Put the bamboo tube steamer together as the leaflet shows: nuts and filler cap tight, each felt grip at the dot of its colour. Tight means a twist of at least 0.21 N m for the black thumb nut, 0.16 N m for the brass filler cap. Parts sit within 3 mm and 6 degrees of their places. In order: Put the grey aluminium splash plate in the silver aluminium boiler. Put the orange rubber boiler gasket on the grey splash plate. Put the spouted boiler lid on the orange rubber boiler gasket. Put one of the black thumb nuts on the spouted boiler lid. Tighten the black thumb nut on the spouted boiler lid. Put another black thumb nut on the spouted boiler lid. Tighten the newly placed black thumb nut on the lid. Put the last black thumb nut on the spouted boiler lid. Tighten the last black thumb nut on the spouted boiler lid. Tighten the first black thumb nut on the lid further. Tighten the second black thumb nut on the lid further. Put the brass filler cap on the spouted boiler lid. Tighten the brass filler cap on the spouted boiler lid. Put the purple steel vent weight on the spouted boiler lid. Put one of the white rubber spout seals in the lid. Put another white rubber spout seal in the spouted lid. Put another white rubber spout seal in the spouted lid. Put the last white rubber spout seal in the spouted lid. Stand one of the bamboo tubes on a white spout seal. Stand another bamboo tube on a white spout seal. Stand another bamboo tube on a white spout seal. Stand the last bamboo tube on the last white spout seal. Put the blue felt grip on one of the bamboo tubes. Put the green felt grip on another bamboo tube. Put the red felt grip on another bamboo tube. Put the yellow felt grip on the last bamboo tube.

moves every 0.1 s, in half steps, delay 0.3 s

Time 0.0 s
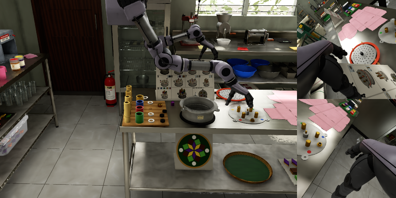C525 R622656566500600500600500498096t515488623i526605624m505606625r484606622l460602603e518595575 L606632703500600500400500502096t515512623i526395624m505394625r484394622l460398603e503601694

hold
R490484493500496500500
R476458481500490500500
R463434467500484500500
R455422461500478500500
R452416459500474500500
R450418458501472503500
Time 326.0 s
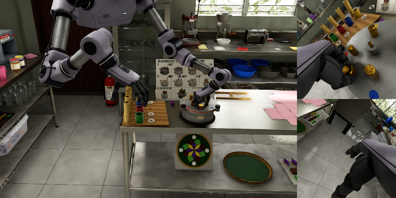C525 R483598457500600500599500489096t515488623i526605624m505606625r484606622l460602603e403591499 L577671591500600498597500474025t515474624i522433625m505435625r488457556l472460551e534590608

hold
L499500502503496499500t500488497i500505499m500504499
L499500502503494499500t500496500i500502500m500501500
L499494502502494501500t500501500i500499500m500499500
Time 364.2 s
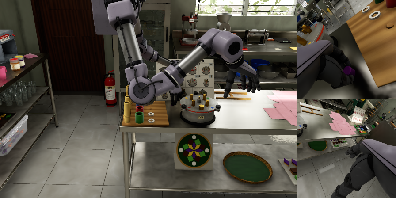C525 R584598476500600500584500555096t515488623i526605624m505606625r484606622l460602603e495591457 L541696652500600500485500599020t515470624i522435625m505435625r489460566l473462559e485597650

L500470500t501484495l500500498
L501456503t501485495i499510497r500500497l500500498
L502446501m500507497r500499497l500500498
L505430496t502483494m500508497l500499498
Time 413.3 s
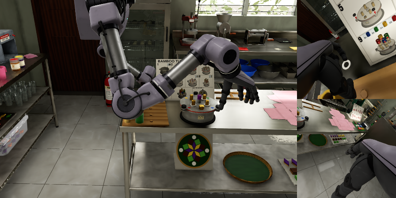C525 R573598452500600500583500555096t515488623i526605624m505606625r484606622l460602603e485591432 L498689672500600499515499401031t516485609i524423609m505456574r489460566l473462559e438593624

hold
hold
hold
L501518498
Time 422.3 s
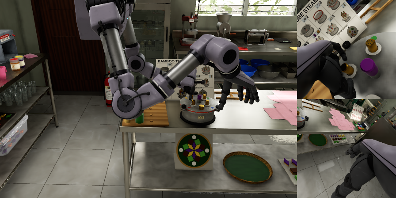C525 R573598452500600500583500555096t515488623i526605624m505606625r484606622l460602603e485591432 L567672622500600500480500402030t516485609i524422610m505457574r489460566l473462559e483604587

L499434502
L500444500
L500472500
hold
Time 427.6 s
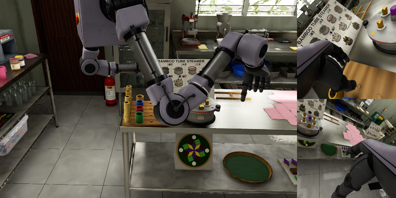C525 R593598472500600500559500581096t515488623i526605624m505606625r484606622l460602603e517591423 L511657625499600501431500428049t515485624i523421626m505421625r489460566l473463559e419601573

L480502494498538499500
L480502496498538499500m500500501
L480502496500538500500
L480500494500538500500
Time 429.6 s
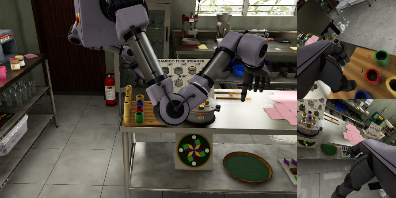C525 R593598472500600500559500581096t515488623i526605624m505606625r484606622l460602603e517591423 L490658619501600501418500557050t515486624i523421626m505421626r489460567l473462560e402572615

L479500493499540502500
L479500493499538502500
L479500493499538502500
L477500492500538500500
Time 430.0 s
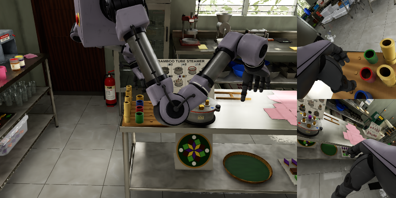C525 R593598472500600500559500581096t515488623i526605624m505606625r484606622l460602603e517591423 L486657618501600501436500577050t515486624i523421626m505421626r489460567l473462560e404571618

L479502493500538500500
L478502495499538502500
L476502494499538502500
L475502491500538500500
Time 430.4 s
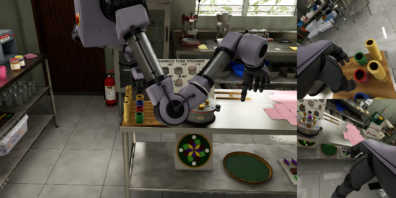C525 R593598472500600500559500581096t515488623i526605624m505606625r484606622l460602603e517591423 L481657616501600501458500591050t515486624i523421626m505421626r489460567l473462560e406572618

L475502491500540500500
L475500491499538502500
L472500492501538503500
L469500490502534501500
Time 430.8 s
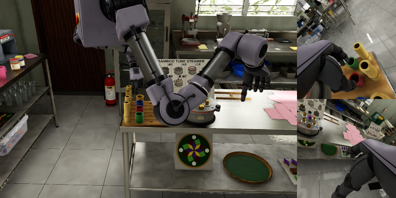C525 R593598472500600500559500581096t515488623i526605624m505606625r484606622l460602603e517591423 L476658615501600500488500599050t515486624i523421626m505421626r489460567l473462560e407576616

L466502491500530500500
L478502495499518502500
hold
hold
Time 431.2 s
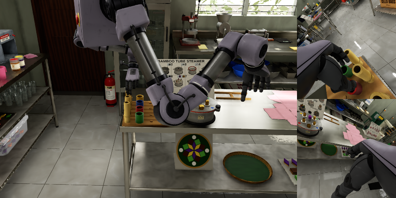C525 R593598472500600500559500581096t515488623i526605624m505606625r484606622l460602603e517591423 L470658613501600500514499599050t515486624i523421626m505421626r489460567l473462560e407577614

L500498500500500500500
hold
L500502500
L500520500
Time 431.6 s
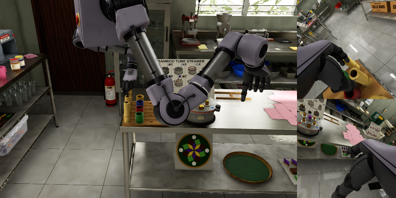C525 R593598472500600500559500581096t515488623i526605624m505606625r484606622l460602603e517591423 L468658612500600500519500598050t515486624i523421626m505421626r489460567l473462560e407578613

L498536499
L496540498
L497536501
L499532502
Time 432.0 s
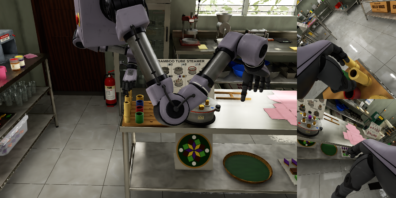C525 R593598472500600500559500581096t515488623i526605624m505606625r484606622l460602603e517591423 L468659613500600500520500598050t515486624i523421626m505421626r489460567l473462560e407579612

L501526498
L502514501
L500506500
hold
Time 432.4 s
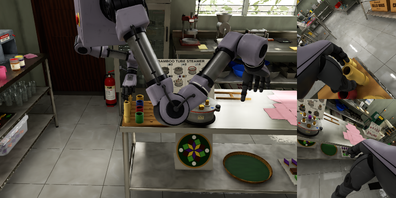C525 R593598472500600500559500581096t515488623i526605624m505606625r484606622l460602603e517591423 L467667612500600499520500598050t515486624i523421626m505421626r489460567l473462560e410585606

hold
hold
hold
Lt500497500i500504500m500504500
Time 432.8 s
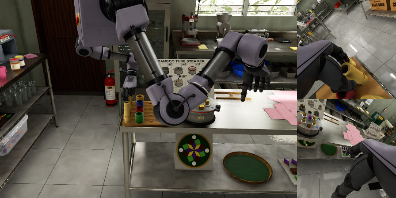C525 R593598472500600500559500581096t515488623i526605624m505606625r484606622l460602603e517591423 L467669612500600500520500598050t515486624i523421626m505421626r489460567l473462560e411587604

Lt500493500i499507500m500508500
Lt500490500i499510500m500510500
Lt500494500i499506500m500506500
Lt500496500i500505500m500505500
Lt500497500
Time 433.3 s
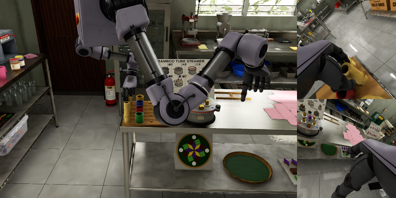C525 R593598472500600500559500581096t515488623i526605624m505606625r484606622l460602603e517591423 L467669612500600500520500598037t515480624i523427626m505428626r489460567l473462560e411587604

Lt500496499i500504499m500503499r500500499l500500499
Lt501486497i499507498m500506497r500500497l500500498
Lt502481495i499509497m500509496l500500497
L500498500t501485496i499507498m500507497r500500497
Li499508498m500507498r500500497l500500498
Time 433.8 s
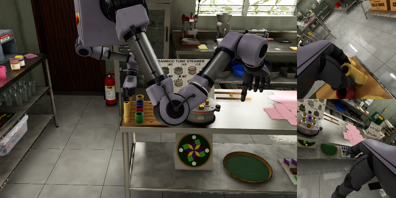C525 R593598472500600500559500581096t515488623i526605624m505606625r484606622l460602603e517591423 L467669612500600500520500598030t515477624i522432625m505432625r489460565l473462559e411587604

Lt501487497r500500497l500500498
L500492500r500500497l500500498
L500476500i499507499r500500497l500500498
L502460501t501487497m500506498l500500498
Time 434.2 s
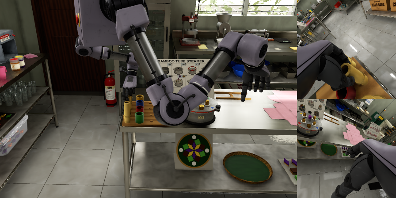C525 R593598472500600500559500581096t515488623i526605624m505606625r484606622l460602603e517591423 L467669612500600500520500598028t515476624i522432625m505432625r489460562l473462556e411587604

L506446501500498500500t501488498r500499497l500499498
L528442499500492500500t501489498i500506499l500499498
L559446495500486500500t501490498m500505499l500499498
L590454493498480499500t501491498i500505499m500504499r500499499
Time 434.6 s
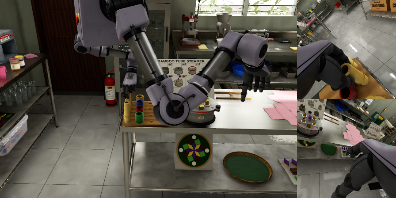C525 R593598472500600500559500581096t515488623i526605624m505606625r484606622l460602603e517591423 L468662612500600500519500598029t515476624i522432626m505433625r489460558l473462554e408581610

L605460490498478499500t501492499i500504499l500499499
L609464490500476500500t501493499m500503499r500499499
L609466485500474500500t500494499i500503499r500499500
L609466487500472500500t500494499r500500501l500500501
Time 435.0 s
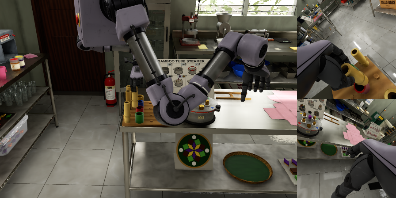C525 R593598472500600500559500580096t515488623i526605624m505606625r484606622l460602603e517591423 L484652611500600500506500600029t515476624i522432626m505432625r488458556l473461552e415584612

L609466487500472500500t500495499m500502499r500500502
L608468489500472500500r500501502l500500502
L609468490501472498500t501494499
L609468490501470498500t501493498m500503499
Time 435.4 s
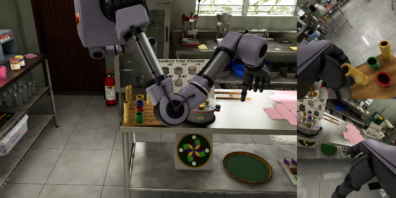C525 R593598472500600500559500581096t515488623i526605624m505606625r484606622l460602603e517591423 L507644609500600500487500599030t515477624i522432625m505432625r488458557l472461552e432593606

L609468490500470500500t501491498i500504499m500504499l500500499
L610468488500470500500r500499499
L613468487501470498500t501490498i500506499m500505499r500499498
L610468488501470498500t501489498l500499499
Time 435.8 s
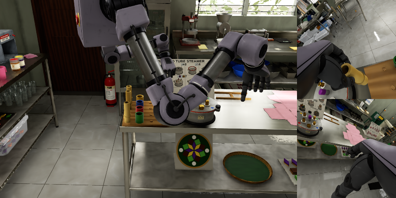C525 R593598472500600500559500580096t515488623i526605624m505606625r484606622l460602603e517591423 L527639607500600500468500595030t515477624i522432625m505432625r488458558l472461553e447597600

L609468490503472499500l500499499
L607470491503474499500t501490498
L608470489501474498500
L605476490501474498500t500492499i500505499
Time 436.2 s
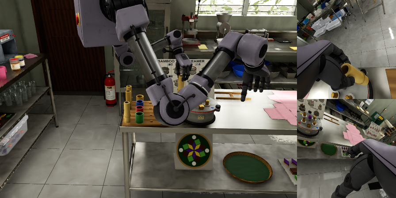C525 R593598472500600500559500581096t515488623i526605624m505606625r484606622l460602603e517591423 L553631604500600500447500585029t515476624i522432626m505432626r488458556l472460552e473597591

L608482492501474498500m500504499
L597502492503478499500t500493499i500504499
L576526493503484499500m500503499
L549546492501488498500t501494499i500503499r500500501l500501501
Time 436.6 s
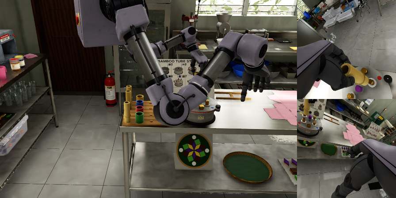C525 R593598472500600500559500580096t515488623i526605624m505606625r484606622l460602603e517591423 L576626602500600499432500573029t515477624i522432626m505432626r488458556l472460551e492589585

L523552499501492498500t501495499m500502499
L505544503r500501502l500501502
L499522502r500501502
L499506502t500493499m500503499
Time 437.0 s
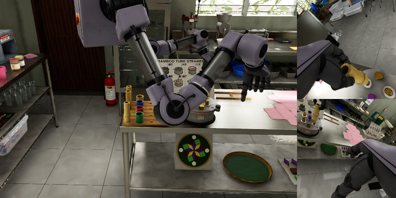C525 R593598472500600500559500581096t515488623i526605624m505606625r484606622l460602603e517591423 L587633601499600499425500567030t515477624i522432625m505432626r488458557l472460552e501583583

L499502502501500498500t500492498i500504499
Lt501491498m500504499r500499499l500500499
L500502500503500499500r500499498
L504502500l500499498
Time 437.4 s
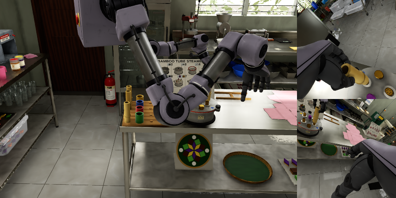C525 R593598472500600500559500581096t515488623i526605624m505606625r484606622l460602603e517591423 L588636601500600500425500566030t515477624i522432625m505432625r488458559l472461553e501584583

L504506500503500499500t501491498i500505499m500505498r500500498
L504508502
L500510500
L501510498t500490498r500499500
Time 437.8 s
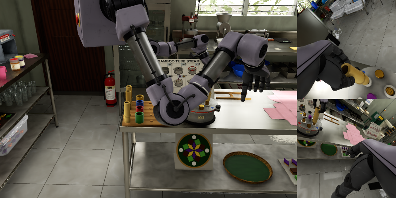C525 R593598472500600500559500580096t515488623i526605624m505606625r484606622l460602603e517591423 L588637601501600502425499566029t515476624i522432625m505432626r488458557l472460552e501584582

L501510498r500499500
L500510500
L499512502
L499512502
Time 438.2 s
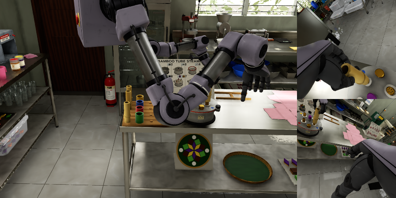C525 R593598472500600500559500581096t515488623i526605624m505606625r484606622l460602603e517591423 L588639601501600502425499566029t515476624i522432625m505432625r488457556l472460551e501583582

L500512500
L502510501
L500512500
L500510500
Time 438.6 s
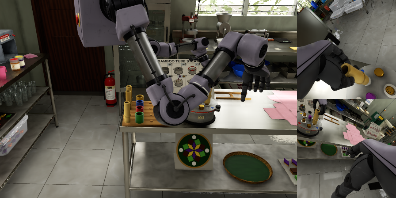C525 R593598472500600500559500581096t515488623i526605624m505606625r484606622l460602603e517591423 L588642601501600502425499566029t515476624i522432625m505432625r488457556l472460551e501583582

L498512499
L500510500
L500508500
hold
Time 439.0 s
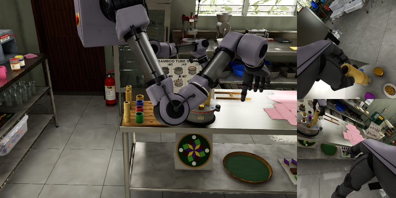C525 R593598472500600500559500581096t515488623i526605624m505606625r484606622l460602603e517591423 L588644601501600502425499566029t515476624i522432625m505432625r488457556l472460551e502583582

hold
Lt501492499i500504499m500504499
Lt500497500i500501500m500501500
Lt500501500i500499500m500499500
hold
Lt500501500i500499500m500499500
Li500499500m500499500
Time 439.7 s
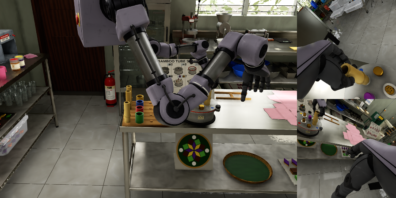C525 R593598472500600500559500581096t515488623i526605624m505606625r484606622l460602603e517591423 L588645601501600502425499566031t515477624i522431625m505432625r488457556l472460551e502583582

Lt500503500i500497500m500497500
Lt500506500i501493500m500492500r500501503l500501502
Lt500508500i501491500m500491500r500501505l501502505
Lt500505500m500493500r500501505l501502506
Lr500501505l500501505
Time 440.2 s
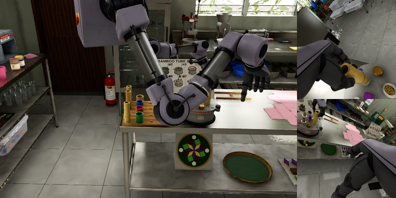C525 R593598472500600500559500581096t515488623i526605624m505606625r484606622l460602603e517591423 L588645601501600502425499566038t514481624i523428625m505428625r488457557l472460552e502583582

Lr500501504l500500503
Lr500502504l500500502
L500498500
L499494502
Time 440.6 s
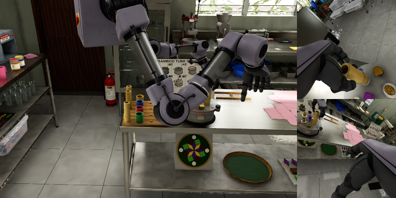C525 R593598472500600500559500581096t515488623i526605624m505606625r484606622l460602603e517591423 L588645601501600502425499566050t514486624i523421625m505421625r488458562l473462558e502583582

L499480502r500500501
L499464502t501500500
L488452501500502500500
L470452498500506500500
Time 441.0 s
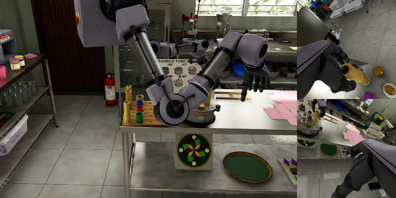C525 R593598472500600500559500581096t515488623i526605624m505606625r484606622l460602603e517591423 L588644601501600502425499566050t514486624i523421625m505421625r489460566l473462559e502583582

L437472494499512502500
L412494492499516502500
L398512492499518502500
L396520491499520502500
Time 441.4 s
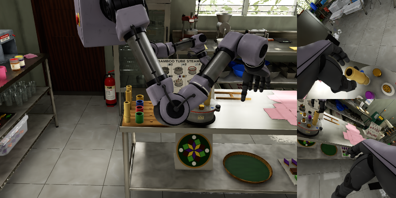C525 R593598472500600500559500581096t515488623i526605624m505606625r484606622l460602603e517591423 L584635601501600502427499568050t515486624i523421625m505421625r489460566l473462559e498586582

L395522492499522502500
L393524493499524502500
L396524491499524502500
L393524489497526501500
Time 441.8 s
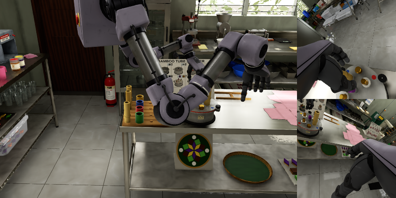C525 R593598472500600500559500581096t515488623i526605624m505606625r484606622l460602603e517591423 L560637599501600502438499579050t515486624i523421625m505421625r489460566l473462559e477598582

L390524490497526501500
L391524492498526504500
L390526494498526504500
L394526496499524502500
